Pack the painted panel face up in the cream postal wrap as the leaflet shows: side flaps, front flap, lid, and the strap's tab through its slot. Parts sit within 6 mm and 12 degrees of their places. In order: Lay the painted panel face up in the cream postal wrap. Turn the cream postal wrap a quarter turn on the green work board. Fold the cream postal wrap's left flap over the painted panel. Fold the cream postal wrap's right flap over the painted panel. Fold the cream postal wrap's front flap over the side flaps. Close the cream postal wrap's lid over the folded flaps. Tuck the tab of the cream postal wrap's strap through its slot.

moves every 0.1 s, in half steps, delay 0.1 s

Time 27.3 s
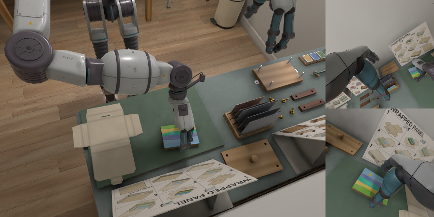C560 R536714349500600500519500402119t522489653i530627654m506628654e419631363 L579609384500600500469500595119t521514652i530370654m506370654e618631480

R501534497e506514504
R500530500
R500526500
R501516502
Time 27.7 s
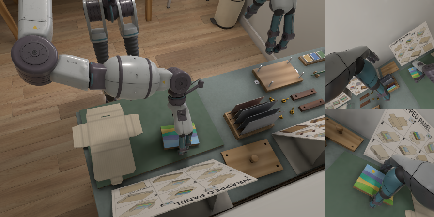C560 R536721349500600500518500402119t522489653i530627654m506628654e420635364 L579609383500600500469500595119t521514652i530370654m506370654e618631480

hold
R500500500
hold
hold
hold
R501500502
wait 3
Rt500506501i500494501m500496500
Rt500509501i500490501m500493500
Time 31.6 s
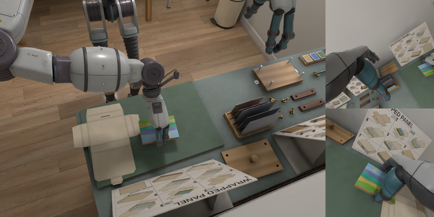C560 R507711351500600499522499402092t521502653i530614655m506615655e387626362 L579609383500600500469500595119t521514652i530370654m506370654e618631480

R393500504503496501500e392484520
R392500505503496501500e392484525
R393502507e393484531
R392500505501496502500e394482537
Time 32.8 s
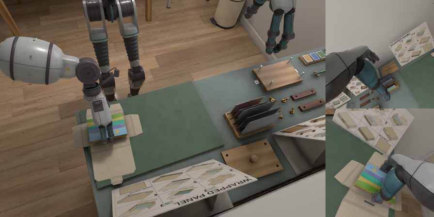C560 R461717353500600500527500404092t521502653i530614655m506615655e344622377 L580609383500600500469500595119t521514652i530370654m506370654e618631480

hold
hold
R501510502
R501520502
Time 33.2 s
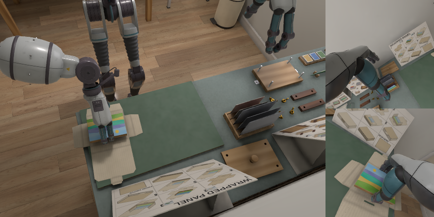C560 R460717353500600500527500404092t521502653i530614655m506615655e344623377 L579609384500600500469500595119t521514652i530370654m506370654e618631480

R501524502
R500518500
R498510501
hold
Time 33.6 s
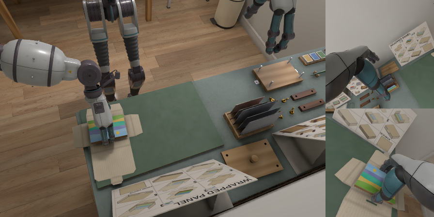C560 R461721354500600500527500404092t521502653i530614655m506615655e345625377 L579609383500600500469500595119t521514652i530370654m506370654e618631480

hold
R499504498
R500500500500500500500
R500500500
hold
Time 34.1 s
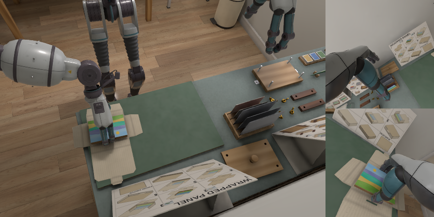C560 R461721354500600499527499404092t521502653i530614655m506615655e345625377 L579609384500600500469500595119t521514652i530370654m506370654e618631480

hold
Rt500520500i499487500
Rt500508501i500495501m500497500
Rt500499500i500501500m500501500
hold
Ri500501500m500501500
Rt500499500i500501500m500501500
Rt500498500i500502500m500503500
Rt500493500i500506500m500506500
Rt500491500i500509500m500509500
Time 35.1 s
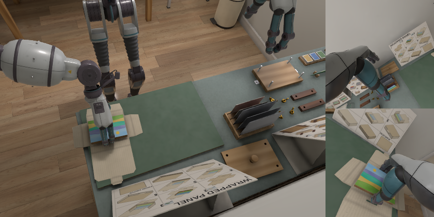C560 R461721354500600499527499404102t521497653i530619655m506620655e345625377 L579609383500600500469500595119t521514652i530370654m506370654e618631480

Rt500490499i500510499m500510500
Rt500493499m500508500
Ri500503499m500504500
hold
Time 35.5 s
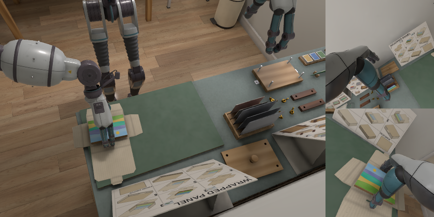C560 R461721354500600499527499404119t521487652i530629654m506630655e345625377 L579609383500600500469500595119t521514652i530370654m506370654e618631480

hold
hold
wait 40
R487500495
R472500489502500499500
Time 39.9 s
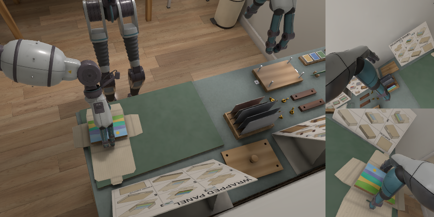C560 R460721353500600499527499404119t521486652i530630653m506630655e344625378 L580609383500600500469500595119t521514652i530370654m506370654e618631480

R464500486
R465500488
R474504492
R487510495e493496503
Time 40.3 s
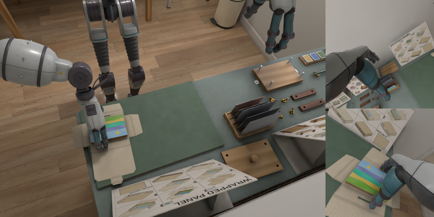C560 R453721351500600500527500404119t521486652i530630653m506630655e338624381 L579609384500600500469500595119t521514652i530370654m506370654e618631480

R495510498
R498508501501500502500
Rm500501500
hold
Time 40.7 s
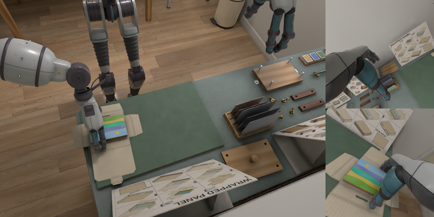C560 R453722351500600499527499404119t521486652i530630653m506630654e338623381 L580609384500600500469500595119t521514652i530370654m506370654e618631480

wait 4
R499506498
Rm499501501
hold
hold
hold
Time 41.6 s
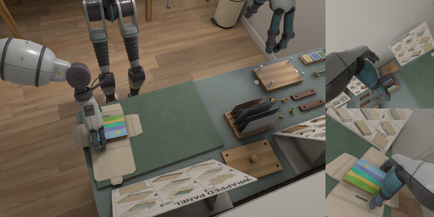C560 R452722351500600498527498404119t521486652i530630653m506630655e338623381 L579609384500600500469500595119t521514652i530370654m506370654e618631480

R500508500502500499500
R500508500500500500500m499501500
R500508500500500500500m499502500
R499508498
R501508497503494501500
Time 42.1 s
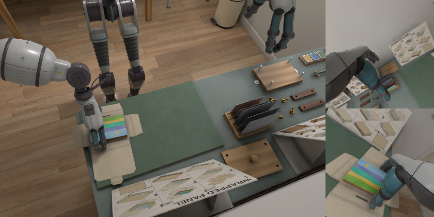C560 R453722351501600497527497404119t521486652i530630653m506630655e337624382 L579609384500600500469500595119t521514652i530370654m506370654e618631480

R503508496503488501500
R505508496502484499500
R506506495502480499500
R508506494503478501500m501501500
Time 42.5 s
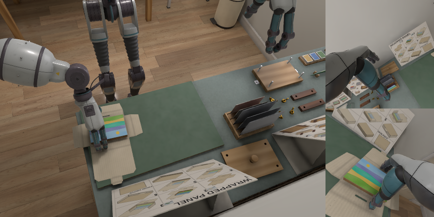C560 R453722350501600497535497406119t523485651i530630653m504631655e336623382 L579609384500600500469500595119t521514652i530370654m506370654e618631480

R508506494503478501500m502500500
R505506497502486499500t498503501
R502506499502494499500
Rm502499500
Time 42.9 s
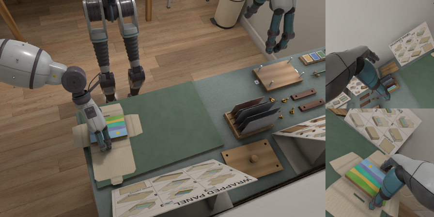C560 R455722349501600497546497411119t522485651i530630653m505632654e336622382 L579609384500600500469500595119t521514652i530370654m506370654e618631480

Rt498503500m502498500
R500504500t498503500
R492494497499502503500e499490498
R480484496498508505500t499503500m501497500e496484500
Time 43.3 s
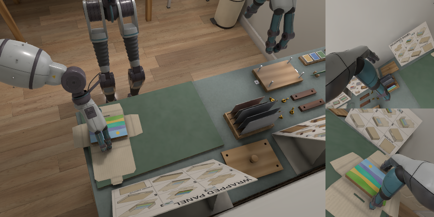C560 R454722349501600498546498411119t521486651i530630653m506632654e336621382 L579609384500600500469500595119t521514652i530370654m506370654e618631480

R464486489495518509500m500499500e494490505
R447498487493526514500t501499500m499500500e494500505
R442504486493528514500e497504504
R447508486493526514500e498506501
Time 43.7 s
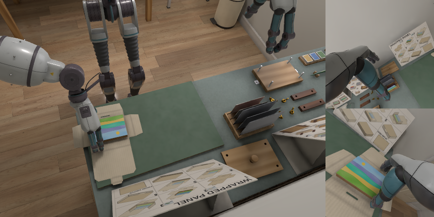C560 R445720347493600494533497406119t521488651i530630653m506630654e334620383 L579609384500600500469500595119t521514652i530370654m506370654e618631480

R467504487495516509500t500499500
R487502495498506505500
R498500501
hold
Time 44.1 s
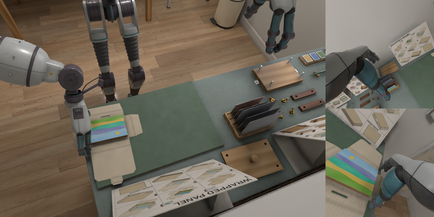C560 R439721345487599493523496403119t521486651i530630653m506630654e334620384 L579609383500600500469500595119t521514652i530370654m506370654e618631480

hold
hold
hold
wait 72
R496504497
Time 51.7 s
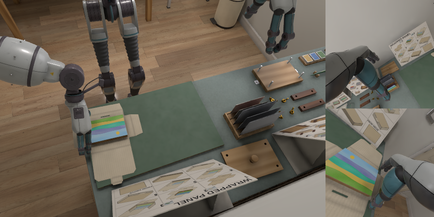C560 R439721345487599493524496403119t521486651i530630653m506630654e334620383 L579609383500600500469500595119t521514652i530370654m506370654e618631480

R496508495
R496512497
R500510500
R502506499
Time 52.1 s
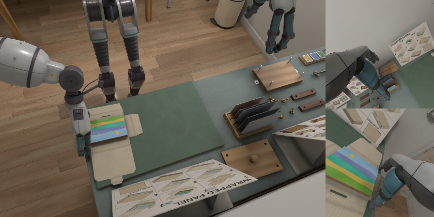C560 R439722344487599493523496403119t521486651i530630653m506630654e334621384 L579609383500600500469500595119t521514652i530370654m506370654e618631480

R504504498
R507502497
R509502496t502501501
R511502490499496498500
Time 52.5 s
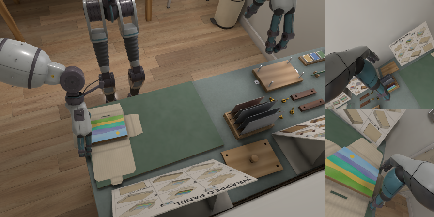C560 R440723344487599493524496403119t520484651i530630653m506630654e335621383 L579609384500600500469500595119t521514652i530370654m506370654e618631480

R513502485499488498500t503503501
R516500481497482499500
R518500478497478499500t503505501e506488495
R525502473497474499500t503505501
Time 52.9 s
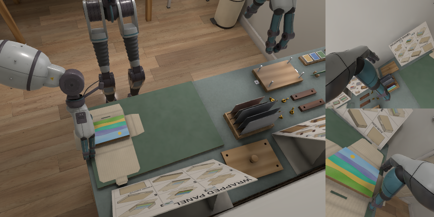C560 R443723340488599492535496406119t521484651i530630653m506630654e336620382 L579609384500600500469500595119t521514652i530370654m506370654e618631480

R530502470499470498500
R535502472500466500500t501504501
R539502470497462499500t501505501
R541502474499462498500t501506501e517484485
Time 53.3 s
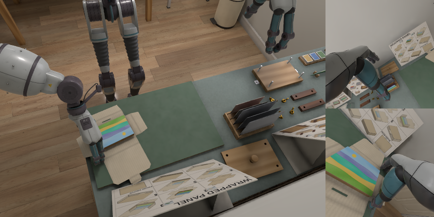C560 R451722334490599489557497418119t523486651i530630653m506630654e339617379 L579609384500600500469500595119t521514652i530370654m506370654e618631480

R540502477499462498500t500505501e521482483
R541502478498464496500t500505501e523484483
R541502483498466496500e525484483
R536504487498470496500e525486483
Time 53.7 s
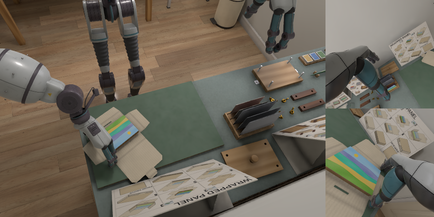C560 R459722331493599487576497436119t523488651i530630653m506630654e344612375 L579609384500600500469500595119t521514652i530370654m506370654e618631480

R532502489498476496500t500504501
R522506496499482498500
R518504496498488496500t500504500
hold
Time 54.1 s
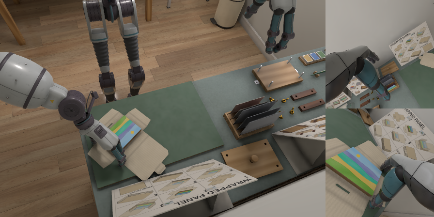C560 R465722329495599486585497447119t522488651i530630653m506630654e349609372 L579609384500600500469500595119t521514652i530370654m506370654e618631480

hold
R501504497t500504501
hold
hold
hold
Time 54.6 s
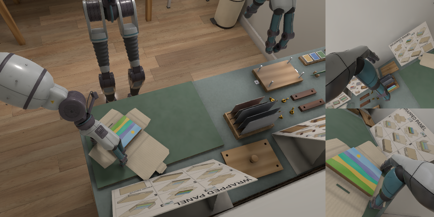C560 R465722329495599486585497448119t521486651i530630653m506630654e350609372 L579609384500600500469500595119t521514652i530370654m506370654e618631480

hold
Rt501505501
hold
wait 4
R498504496506498495500
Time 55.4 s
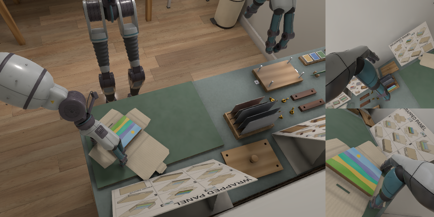C560 R465722329495599486585497448119t521487651i530630653m506630654e350609372 L579609384500600500469500595119t521514652i530370654m506370654e618631480

R497502495514496491500
R497502493515496489500t501504501
R496502495515496489500e505478497
R496502497510498493500e500494500
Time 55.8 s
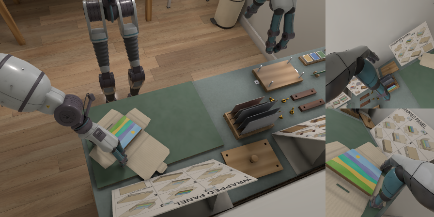C560 R465722329500600495586497450119t522489651i530630653m506630654e351603371 L579609384500600500469500595119t521514652i530370654m506370654e618631480

R500504500
R504506503502498499500
R510504502499494498500e504508498
R519504502499488498500e513504494
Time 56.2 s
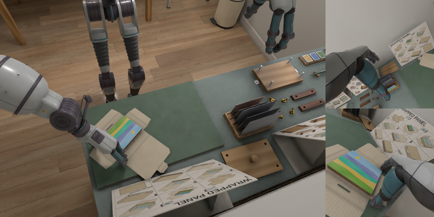C560 R465722329502600499587498451119t521490651i530630653m506630654e353603370 L579609384500600500469500595119t521514652i530370654m506370654e618631480

R525504501499482498500e529490486
R529506501499478498500e546474480
R529504501499476498500e556464478
R529504500500476500500e559464479
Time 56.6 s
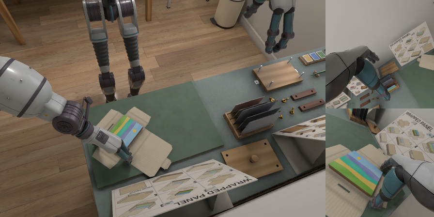C560 R470722330503600499593497463119t522488651i530630653m506630654e361597366 L579609384500600500469500595119t521514652i530370654m506370654e618631480

R528506498500478500500e541488485
R527506500499478498500m500501501e514522493
R527506505501478497500e490554503
R531506510502474499500m501501501e479582508
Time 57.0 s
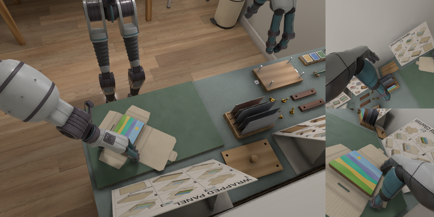C560 R476722329503600499598497479119t523488651i530630653m505629654e366599365 L580609384500600500469500595119t521514652i530370654m506370654e618631480

R536506511502468499500
R538506515502464499500t499503501m501501500
R537506518502466499500
R532506516500472500500
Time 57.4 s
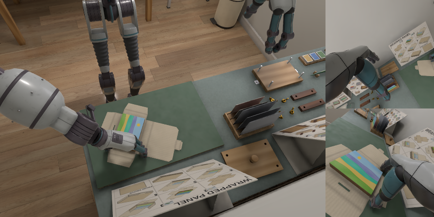C560 R483722332503600500600497501119t523488651i530630653m505630655e366614365 L579609384500600500469500595119t521514652i530370654m506370654e618631480

R524506513500480500500m501502500
R513504509502486499500
hold
Rm501501499
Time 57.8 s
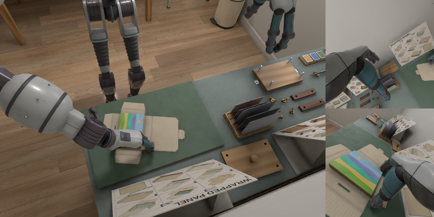C560 R487722333503600500599497514119t522488651i530630653m506631655e368617365 L579609384500600500469500595119t521514652i530370654m506370654e618631480

hold
hold
Rm501500500
R501504502
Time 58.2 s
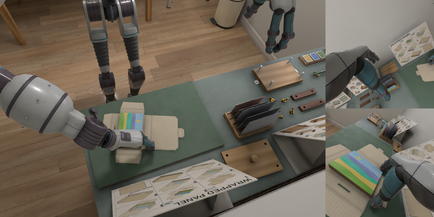C560 R487722334503600500599497514119t522488652i530630653m506631654e368617365 L579609384500600500469500595119t521514652i530370654m506370654e618631480

hold
hold
Rm500499500
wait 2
Rm500499501
Rm499499501
R504506505501498497500 L491516500498508501500t500497501i500503501m500503500e506498522
R512506507499494498500 L476544500495522504500t500494501i500507501m500507500e513500556
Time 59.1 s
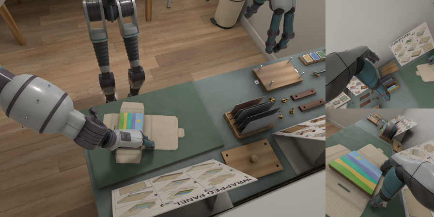C560 R487722334503600500599497514119t522489652i530630653m506630655e368617365 L578610383500600500471500596119t521513652i530371654m506370654e618631481

R522506514500486500500 L460572504493536508500t500490501i500510501m500510500e511520574
R529506519502476499500 L452590505490544511500t500489500i500510500m500511500
R531506523502470499500e532524493 L444600504489550514500t500490500i500509500m500511500
R532506525502468499500m501501500 L441604502489552514500t500490500i500510500m500511500
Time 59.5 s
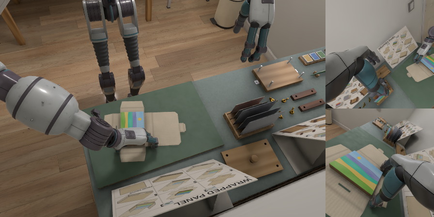C560 R492722337503600500596497529119t522489652i530630653m505629655e373620364 L568627384493600495501505600096t522500653i530384655m506384654e619638496

R530506526502470499500 L439604502488552512500t500490500i500510500m500511500
R523506525502474499500m501502499 L440606504488552512500t500489500i500510500m500511500
R517506521502480499500 L440604504489552514500t500488500i500510500m500511500
R511506515502486499500 L440606504489552514500t500489500i500511500m500511500
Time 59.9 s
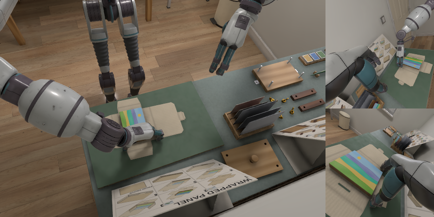C560 R497722341503600501589497545119t522489652i530630653m506630654e379623363 L555649385482598492538514592070t522487653i530397655m506398654e615650506

R505498511 L441606502489552514500t500490500i500511500m500511500
R499484507502500499500 L441606502489552514500t500491500i500511500m500511500e455578499
R486478513501508502500 L443604501488552512500t500491500i500511500m500511500
R474482530499514503500t500498500m500499500e462464505 L441604502488552512500t500491500i500506500m500505500
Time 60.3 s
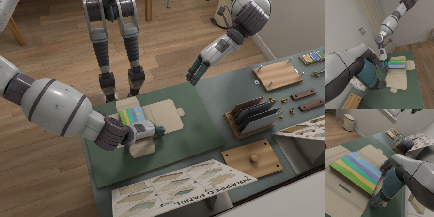C560 R497720343502600500589498546119t521491652i530630653m506631654e378621363 L542671385471595493567526569044t522475653i530411655m506411655e607666506

R467498542499516503500t500495500e458468505 L443610501492546511500t500492500i500505500m500505500
R470504539499514503500e465474506 L449616500493536508500t500495499i500506499m500503499
R480512527501510502500e480488505 L461620497495524504500t500501500i500502500m500501500
R493520512 L472616493499512503500t500499500m500501500
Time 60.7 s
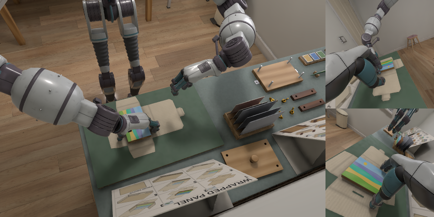C560 R490720350500600499593500536119t521486652i530630653m506630654e371615364 L531695385463593496581534547031t522468653i530418654m506416654e596679503

R499528503 L484606494t500494499i500504499m500502500
R500530500 L489586496t500499500i500499500m500501500
R496530502m499501501 L494554496499500498500i500499500
Rm499502502 L496526497
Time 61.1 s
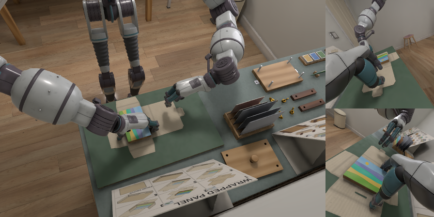C560 R491722351503600500593497536119t521486652i530630653m506629653e370618365 L527713385462593497582535545029t522467653i530417655m506417654e590685503

Rm499502502 Lm500499500
R497528499
Rm499502502
Rt502501500m499503502
hold
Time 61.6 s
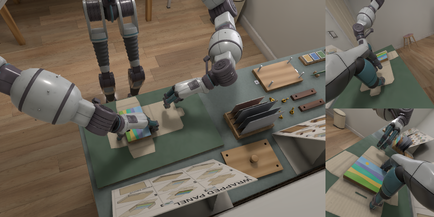C560 R491722351503600500593497536119t521486652i530630653m506629654e369619365 L527714385463593497582534545031t521468653i530417655m506416654e590686503

Rm498503502 L504500494
L505500491
Rm498504502
Rt502502501
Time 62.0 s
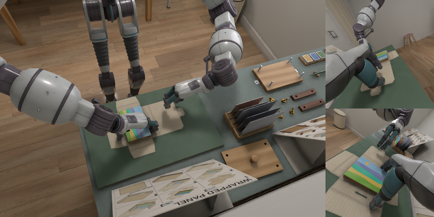C560 R490722351504600500593496536119t521485651i530630653m506629654e369619365 L528714384463593497582534545031t521468653i530417655m506416654e590686503

hold
Rm498505501
Rt502502500 L503500496
hold
Rt503503500
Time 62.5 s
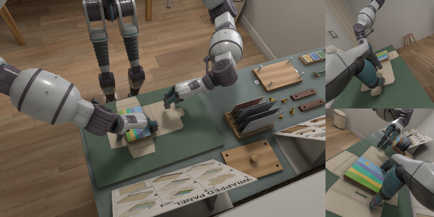C560 R490722351504600500593496536119t521486651i530630653m506629655e369619365 L528713384463593497582534545031t521468653i530417655m506416654e590686503

Rt503505501
Rt503505501m497505500
hold
hold
hold
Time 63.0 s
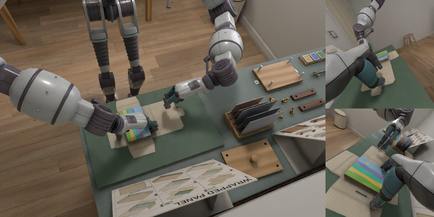C560 R490722351503600500593497537119t521487651i530630653m506631655e369619365 L528713384463593497582534545031t521468653i530417655m506416654e590686503

hold
hold
Rt503504501
hold
Rm497503500
hold
hold
Rm498503501
hold
hold
Rt503505501
hold
hold
hold
Rm498502501
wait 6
Rm498501502
hold
hold
hold
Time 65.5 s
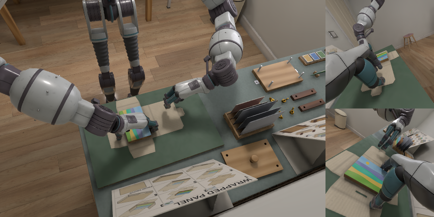C560 R490722351503600500593497537119t522487651i530630653m506630655e369619365 L528713384463593497582534545031t521468653i530417655m506416654e590685503

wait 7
Rm498502501
hold
hold
hold
hold
Rm498502500
hold
hold
R501530502m498501501
hold
hold
hold
hold
Rm498501502
Rt502505501
hold
